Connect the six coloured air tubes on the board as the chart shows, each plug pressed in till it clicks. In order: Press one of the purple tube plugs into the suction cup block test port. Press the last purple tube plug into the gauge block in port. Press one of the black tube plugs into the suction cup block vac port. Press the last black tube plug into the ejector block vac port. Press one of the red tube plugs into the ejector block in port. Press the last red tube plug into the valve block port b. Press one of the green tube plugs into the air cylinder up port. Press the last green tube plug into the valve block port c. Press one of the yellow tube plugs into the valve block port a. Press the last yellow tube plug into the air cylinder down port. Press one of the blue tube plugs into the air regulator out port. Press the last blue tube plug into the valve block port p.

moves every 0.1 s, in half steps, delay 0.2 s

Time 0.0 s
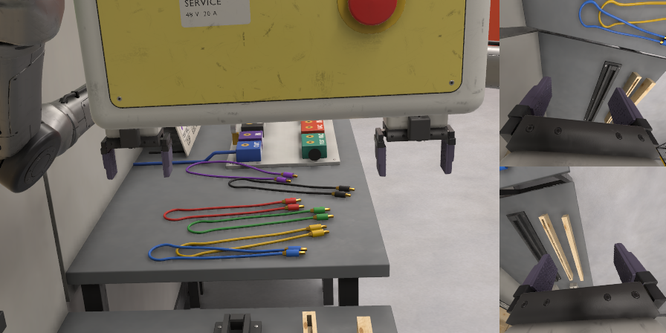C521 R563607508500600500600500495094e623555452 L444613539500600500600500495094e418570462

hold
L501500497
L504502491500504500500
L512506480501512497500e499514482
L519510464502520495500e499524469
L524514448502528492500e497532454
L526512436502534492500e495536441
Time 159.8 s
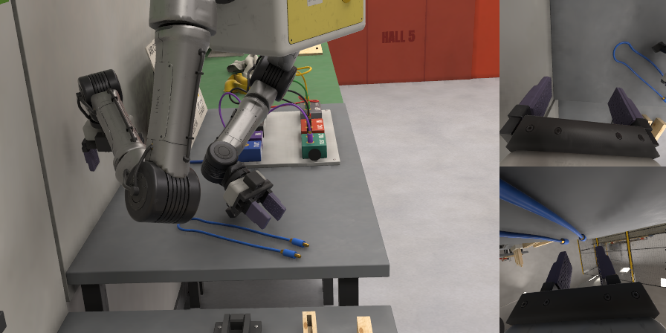C521 R506658578563555445566500575042e510601671 L423625585502597524599501486094e459610507

hold
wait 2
R508500493500500500482
R518502483
R532504471500498500500
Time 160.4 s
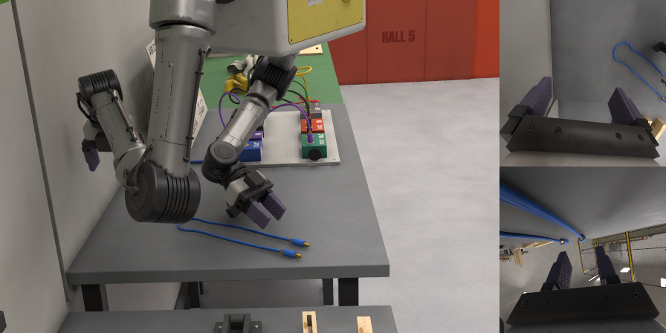C521 R506658578563555445566500575042e511601671 L423625585502597524599501486094e459610507

R539506463500496500500e502512478
R542508461500496500500e502512474
R538510466500496500500
R528514476
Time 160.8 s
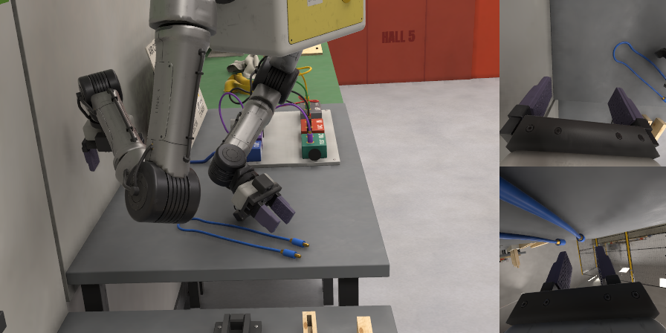C521 R511658573564555446565500576042e512603668 L424625585502597524599501486094e459610507

R517518486
R506520494
R502522499
R500518500
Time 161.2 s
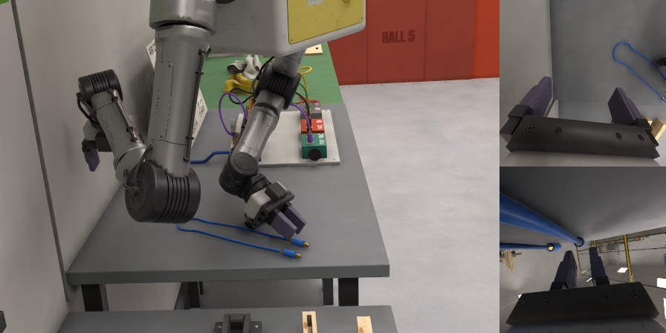C521 R518662567565555447564500577024e513606663 L423625585502597524599501486094e459610507

R500512500
hold
R498502501
R498500501500500500476
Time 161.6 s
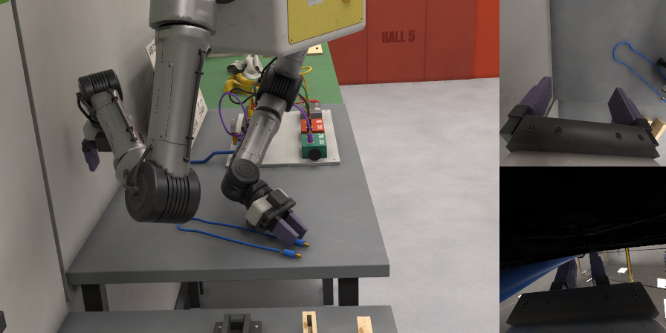C521 R518665567565555447564500577024e514606662 L423625585502597524599501486094e459610507

hold
hold
hold
hold
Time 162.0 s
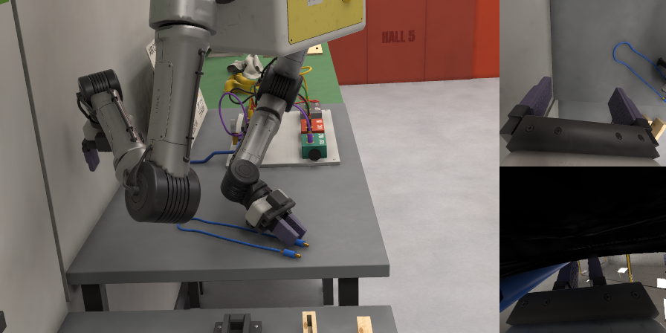C521 R517665567565555447564500577015e514607662 L423625585502597524599501486094e459610507

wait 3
R500484504501500502500
R499466510502498504500
R496438525503496510500
R492418539507494517500
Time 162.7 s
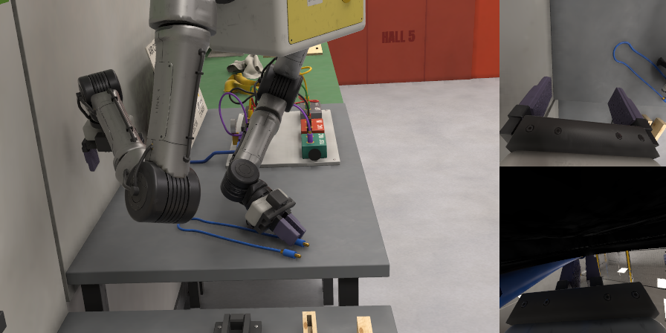C521 R518663568564555447564500577013e513605664 L423625585502597524599501486094e459610507

R490408560510492526500e466446575
R486408578514488534500
R482412596514486538500
R480422605515486540500
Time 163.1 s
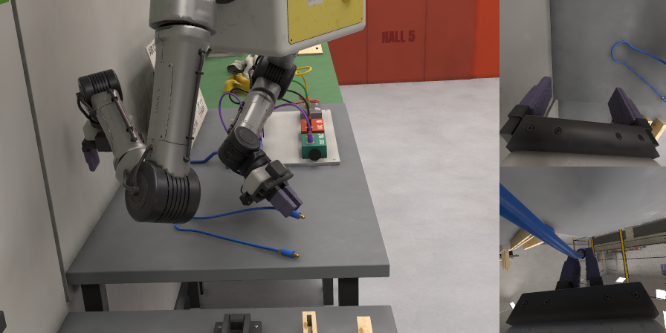C521 R516649575559565452561504579013e509599674 L423625585502597524599501486094e459610507

R477434613518486541500
R471446618518486541500
R462460623518486541500
R457472626518486541500e533408585
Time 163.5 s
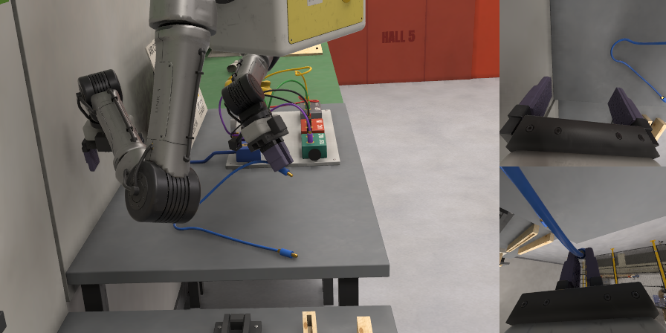C521 R512632596541584465551511586013e506583692 L423625585502597524599501486094e459609507

R451484627517486539500e545410578
R447492629517488539500e561412574
R450494630516488537500e577418565
R457492630516488537500e591422558
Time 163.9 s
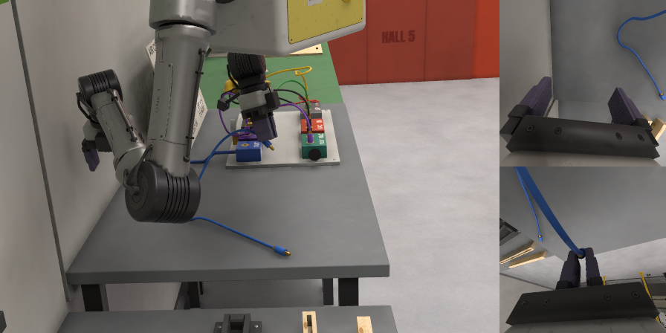C521 R502626625515597480537513592013e516560713 L423625585502597524599501486094e459610507

R464486631516488537500e606426549
R475478630514488538500
R485468631514488538500e654444523
R491462630515488540500
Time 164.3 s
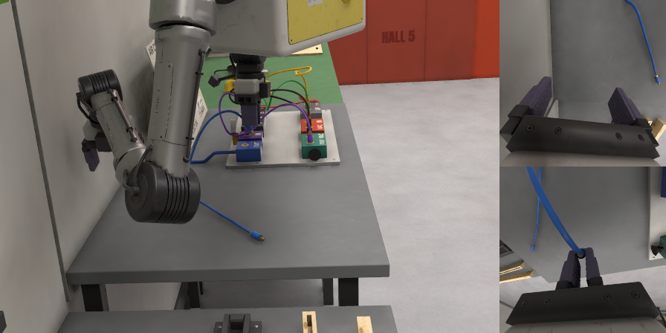C521 R494624649493599490527512596013e531548722 L423625585502597524599501486094e459610507

R498456626518488541500
R499454624519488542500
R499470615515488540500
R497494604514490534500
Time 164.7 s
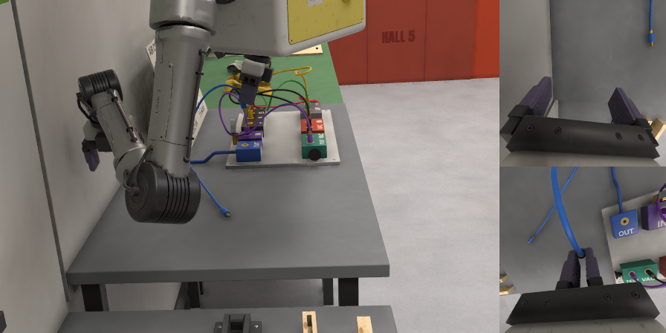C521 R492615679463593499514506599013e570534723 L423625585502597524599501486094e459610507

R496536580510494522500
R496576555504496511500
R495608528
R499620510501500502500
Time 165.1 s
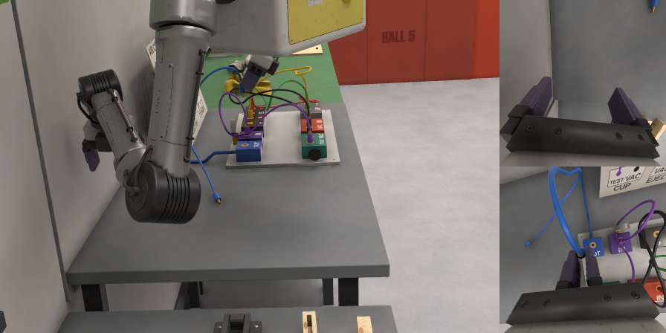C521 R492617698445584504507500600013e580534720 L424625586502597524599501486094e459610507

R499610498
R501592497
R500560500
R500532500
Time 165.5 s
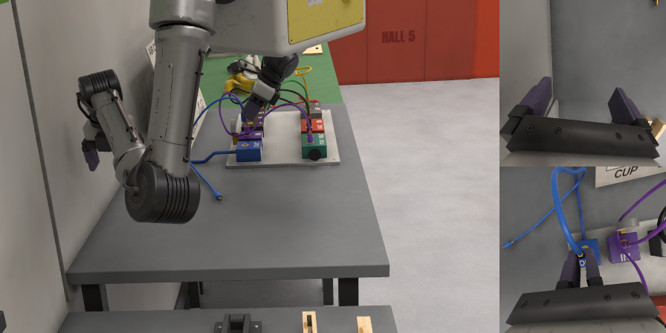C521 R491640700444583503506500600013e572547720 L423625585502597524599501486094e459610507

R500512500
hold
hold
hold
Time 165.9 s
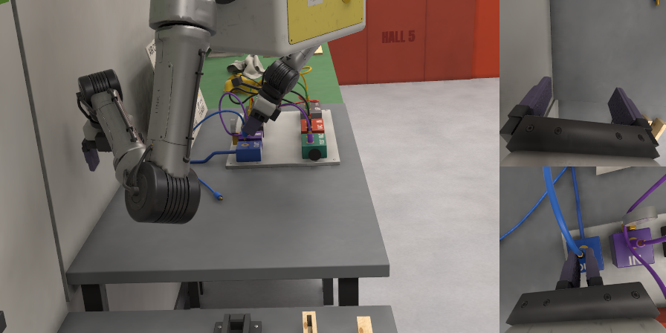C521 R491647700444583504506500600013e571550719 L423625585502597524599501486094e459610507

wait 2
R500506500499500503500
R500510500
R500516500
R498514501
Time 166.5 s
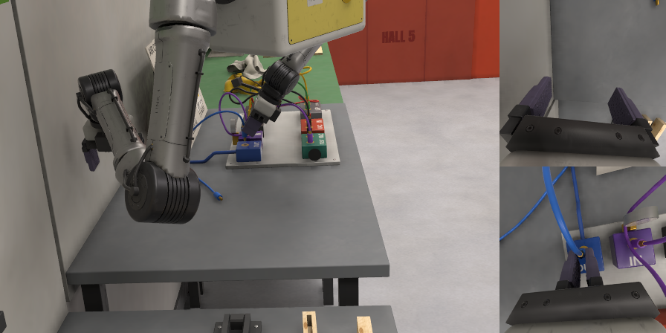C521 R491647700443582503506500600013e571551719 L423625586502597524599501486094e459610507

R500516500
R500512500
R500508500
hold
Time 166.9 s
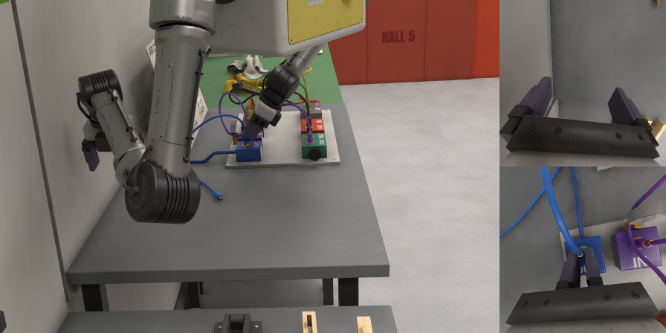C521 R491650700443582503506500600013e571553719 L423625585502597524599501486094e459610507

hold
hold
R503510501501500497500
R505516502500502496500
R505518502501502493500
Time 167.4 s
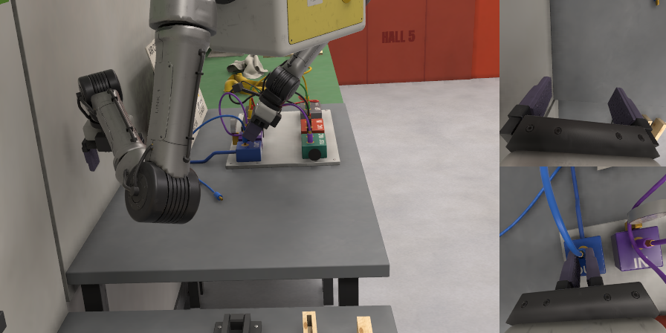C521 R491651700443582503506500600013e570554718 L423625586502597524599501486094e459610507

R504514500500502491500
R503514501500500488500
R503514501500500488500
R504512500500500500500
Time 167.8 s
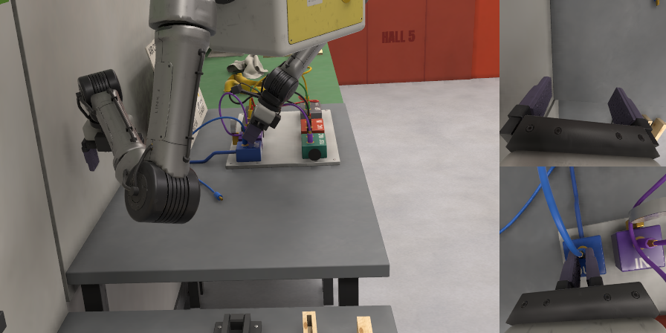C521 R491652700446584503506500600013e568554719 L423625586502597524599501486094e459610507

R509510500501502511500
R509510500
R507510501501500497500
hold
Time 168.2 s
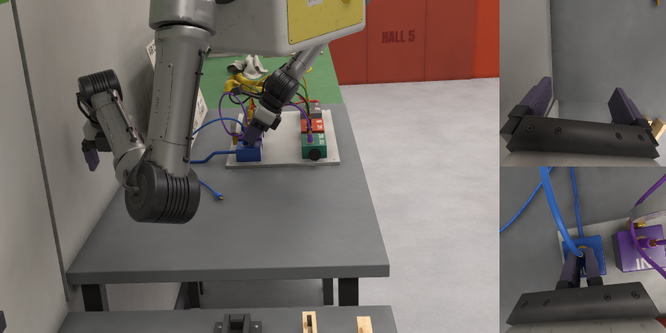C521 R491653700442582504507500600013e571556718 L423625586502597524599501486094e459610507

hold
hold
R503504501500500500500
R500500500500500500511
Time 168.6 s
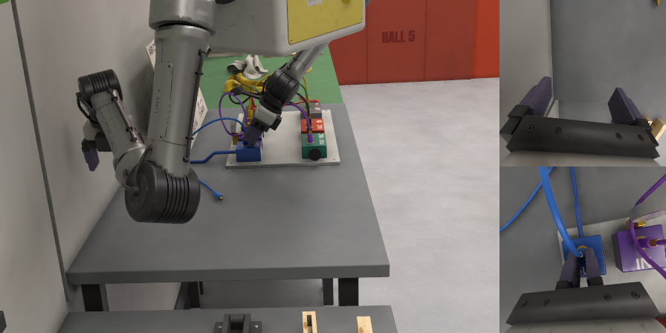C521 R491653700444582503506500600013e570555718 L423625586502597524599501486094e459610507

hold
hold
hold
hold
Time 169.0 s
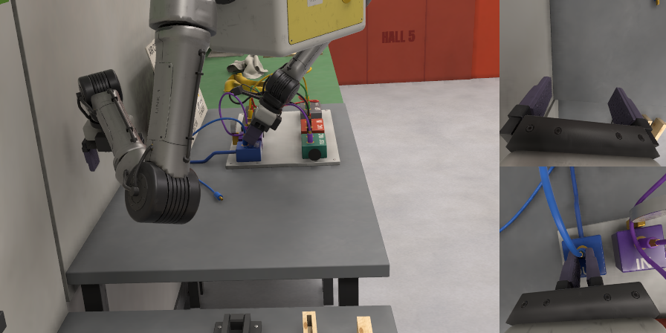C521 R491653700444582503506500600013e570555718 L423625586502597524599501486094e459610507

hold
R500498500
R502494499
R506486499
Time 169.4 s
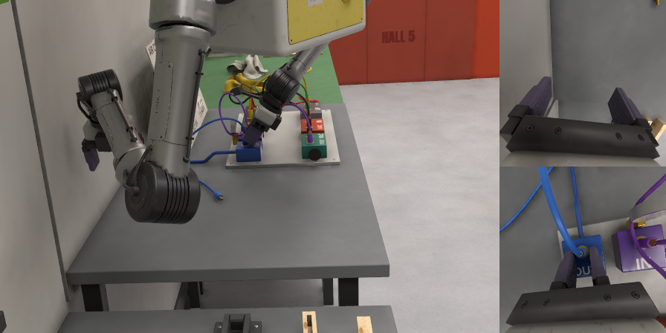C521 R491653700444582503506500600024e570555718 L423625585502597524599501486094e459610507

R511468499499502498500
R510450497494504494518
R506434494490510485500e498442517
R500428488486514478500e486434521
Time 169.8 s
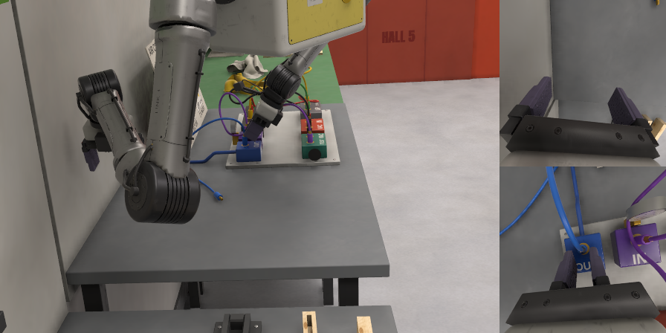C521 R493648700444583504507500600024e572553719 L423625585502597524599501486094e459610507

R494428481479518470500e481440519
R490434474473522462500e470456516
R484438463471524459500e452462517
R479444457470524457500e438472516
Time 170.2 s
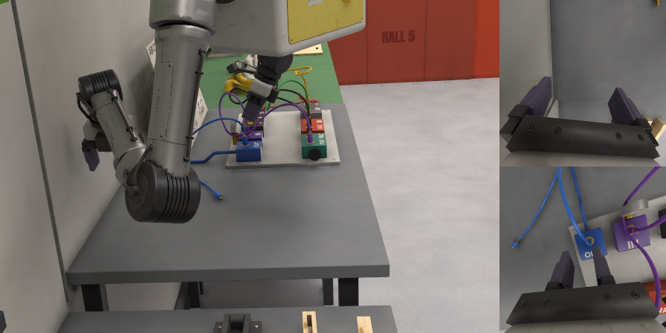C521 R492632697463593497522512597042e569539723 L424625585502597524599501486094e459610507

R474452453470524457500e428478514
R471458447470524457500e417484511
R468464445473524458500
R464468442473524458500
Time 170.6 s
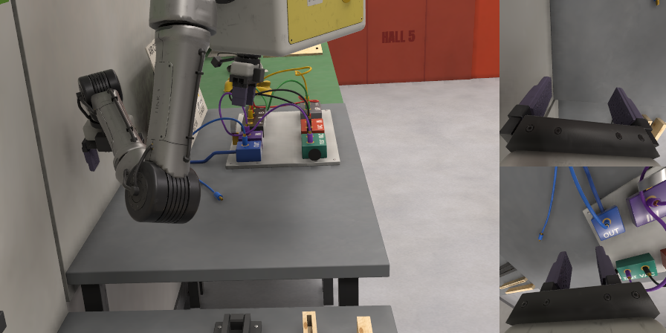C521 R488623688486598483540521589042e559534725 L423625586502597524599501486094e459610507

R462474439473526458500
R461480437470526457500
R462488434471524459500
R460492435471524459500
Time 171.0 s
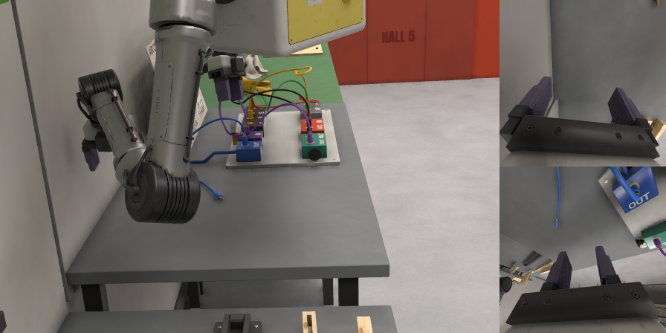C521 R481616676510593464562522575042e542533726 L423625586502597524599501486094e459610507

R460500435471524459500e425534479
R459506438471526459500e429540475
R463518440474524460500e436550471
R466532446474522462500e446560468
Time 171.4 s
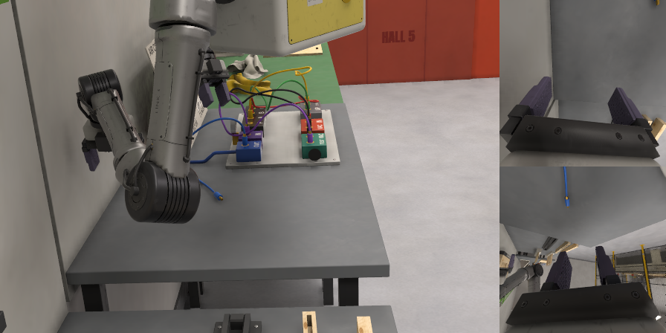C521 R473615663528577443579515559042e526539723 L423625586502597524599501486094e459610507

R473556455478518469500e455570463
R479578466483514477500e465574460
R487604480491510487500e473578455
R495618491e476578452
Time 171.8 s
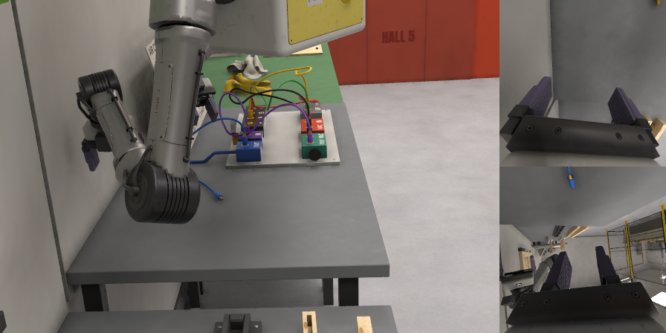C521 R466624653535558426589502545042e513551716 L423625586502597524599501486094e459610507

R499618498e480574451
R500608500e482566451
R500582500e487550459
R500554500
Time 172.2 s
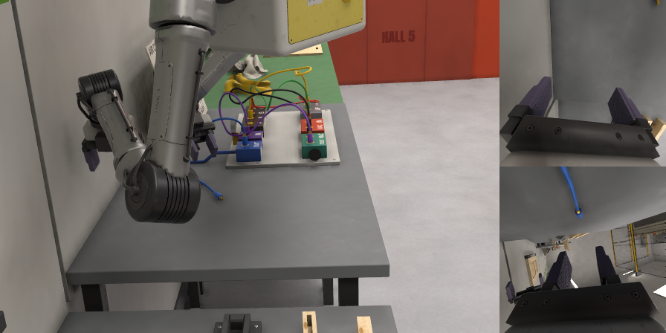C521 R465650651536554423591500542042e507571704 L423625585502597524599501486094e459610507

R501526502
R501508502
hold
hold
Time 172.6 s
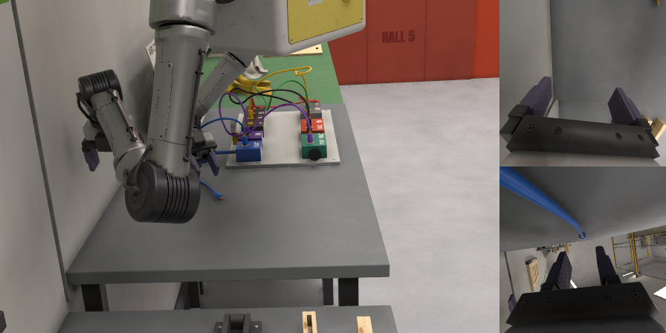C521 R465657651535554424591500542042e506575700 L423625585502597524599501486094e459609507

R500500500
hold
R502500499500500500482
R504502491
R509504479
R517508464
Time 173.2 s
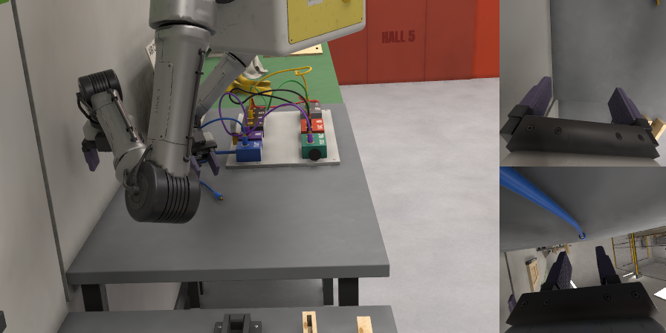C521 R465657651535555424591500542042e506575700 L423625585502597524599501486094e459609507

R523510454
R525512450
R523512451503500501500e500506496
R515514465
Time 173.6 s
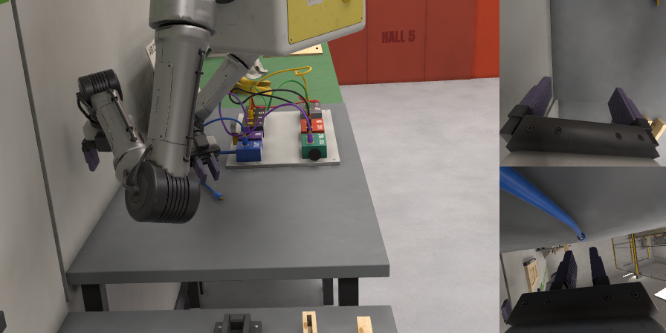C521 R468658644535555424591500542024e507577699 L423625585502597524599501486094e459609507

R508518482
R505522493
R504522498
R500516500
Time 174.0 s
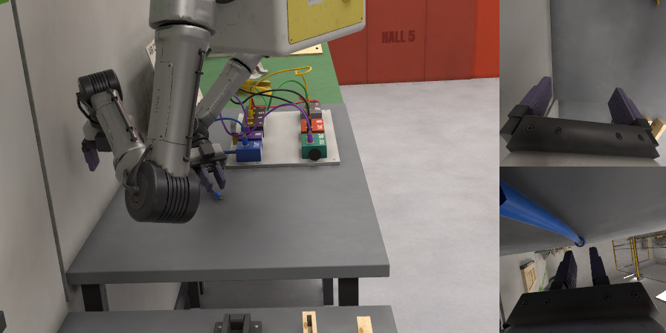C521 R471661637535556425591500542024e507578698 L423625585502597524599501486094e459609507

R498512501
hold
hold
R500502500500500500476
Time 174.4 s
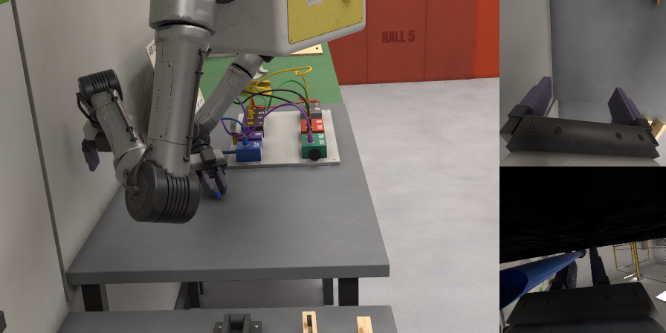C521 R472665637535555425591500542024e507581696 L423625585502597524599501486094e459609507

hold
hold
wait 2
R502502499
hold
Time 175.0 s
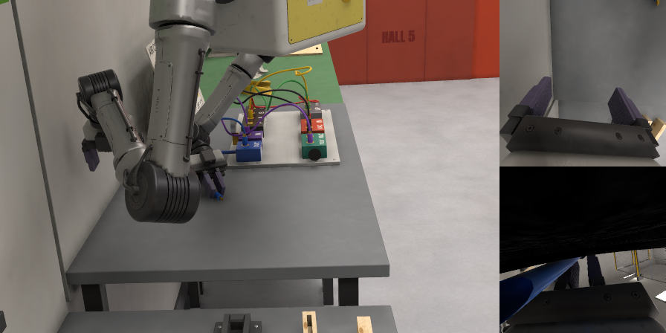C521 R472665637535555424591500542014e507581695 L423625586502597524599501486094e459609507

hold
R503486501501500502500
R503466505504498503500
R502436512510498506500
R501410522516498509500e505416563
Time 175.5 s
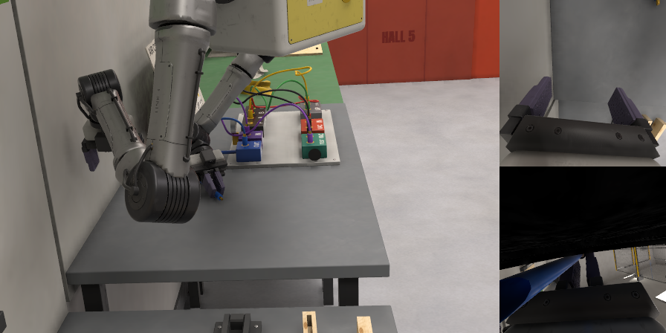C521 R472664636535556425591500542013e508580696 L423625585502597524599501486094e459610507

R505394534522496515500e507392571
R508388548528494519500e513380570
R511392562533494523500e522372565
R514398576536494524500
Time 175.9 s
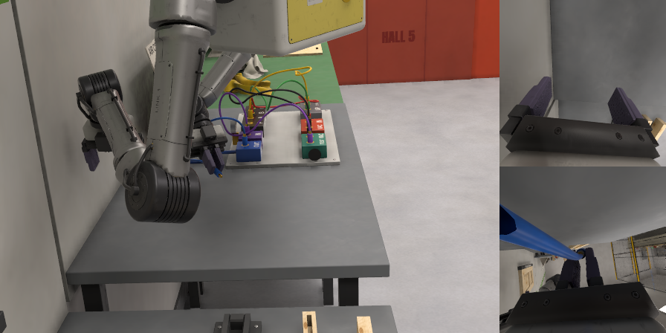C521 R472648641532566432590502544013e509565708 L423625585502597524599501486094e459609507

R518410591538494523500e554388548
R519422601538494523500e574416539
R520436612538492525500e589432534
R522448620538492525500e604452528
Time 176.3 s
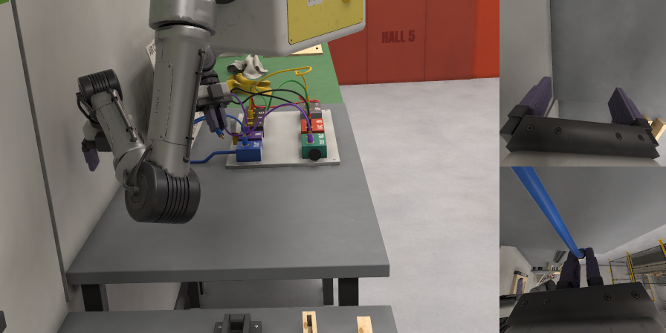C521 R476625658520587456587505549013e521535722 L423625586502597524599501486094e459610507

R523460626538494525500e606462520
R525472630540494524500e604472512
R525484634540494524500e605488504
R524494635538494525500e604502498
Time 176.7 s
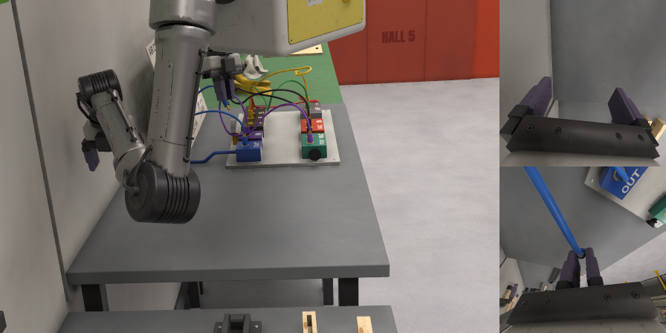C521 R480614683504598482583507555013e542527727 L423625585502597524599501486094e459610507

R525506637538494525500
R524514635541494525500
R524528632541494525500
R524542628538494525500
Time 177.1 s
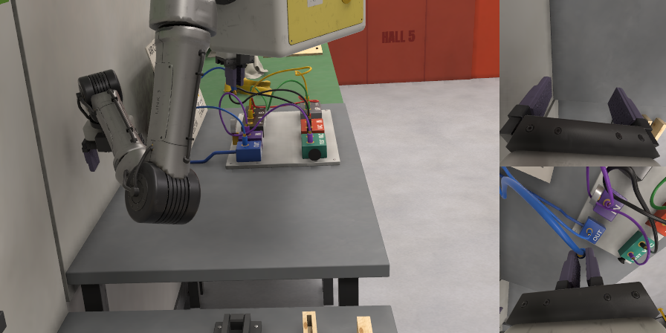C521 R485613707489599505580506560013e558527726 L424625585502597524599501486094e458610507

R522556620536494524500e532522492
R521568609533494523500
R519584594527494517500
R518596575517496511500
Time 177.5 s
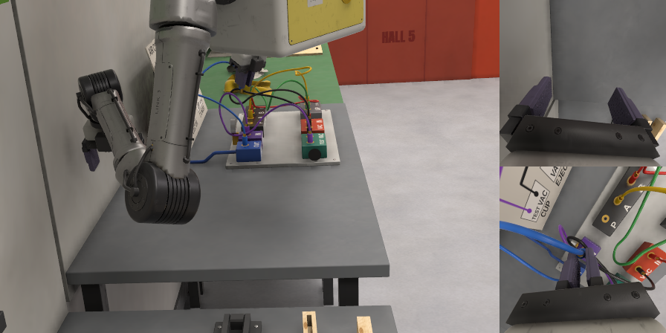C521 R490621733472591530577503564013e569531724 L424625585502597524599501486094e458610507

R512594551510498506500
R507582530
R503558514
R501534506
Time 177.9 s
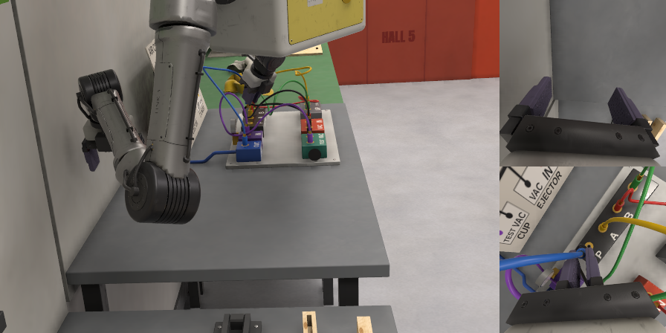C521 R493638750463583542575500567013e566541723 L423625585502597524599501486094e459610507

R501514502
hold
hold
hold
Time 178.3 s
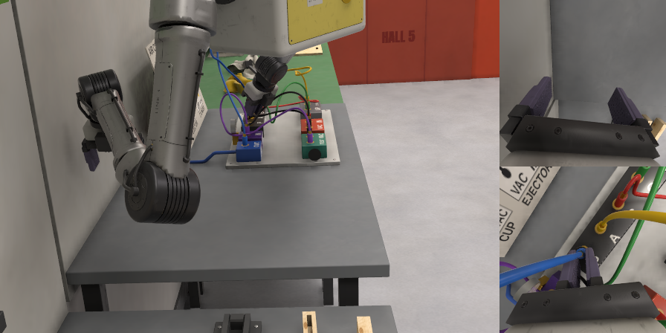C521 R494647751463583542575500566013e563546723 L423625585502597524599501486094e458610507

hold
hold
hold
hold
